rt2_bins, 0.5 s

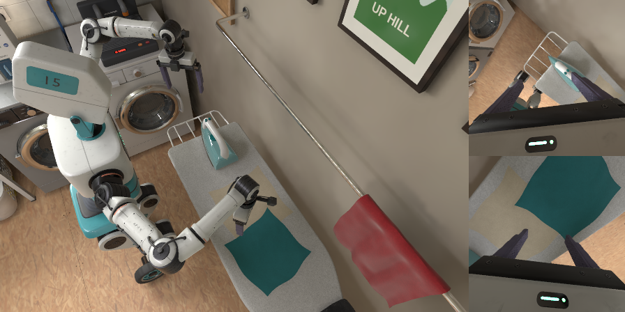R 436 -468 977, 0 0 -100, -75 -66 -1, 99. L 458 82 1170, 6 -2 -100, 75 -66 6, 128. Camera 195 -838 2069, 26 49 -83, 88 -47 0

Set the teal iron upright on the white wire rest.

0 101 53 106 127 129 58 74 146 75 103 125 125 199 0
